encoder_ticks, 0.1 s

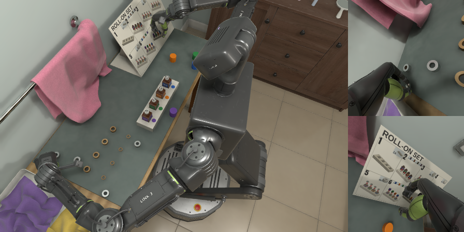R joints 58 105 -54 134 -113 69 -117, 351 -426 983, 0 1 -100, 91 -42 -1, 33, tips 15 23 124, 23 71 125, 6 71 125, -10 41 66, -21 39 60. L joints 67 51 -79 75 89 -42 -37, 598 296 808, 16 13 -98, -64 76 -1, 3, tips 15 -34 125, 15 -59 127, 7 -43 69, -10 -40 61, -21 -40 55. Torso joints 381. Base. Camera 95 491 1836, 7 -49 -87, -97 -25 6
2705,3245,1438,3569,765,2830,714,33,15,23,124,23,71,125,6,71,125,-10,41,66,-21,39,60,2809,2634,1151,2897,3065,1575,1628,3,15,-34,125,15,-59,127,7,-43,69,-10,-40,61,-21,-40,55,381,0,0,2048

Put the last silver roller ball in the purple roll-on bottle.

2705,3244,1438,3569,765,2831,714,33,15,23,124,24,70,125,6,71,126,-10,41,65,-21,39,59,2810,2634,1150,2896,3065,1573,1628,0,16,-45,121,17,-46,123,7,-43,65,-10,-40,58,-21,-40,54,381,0,0,2048
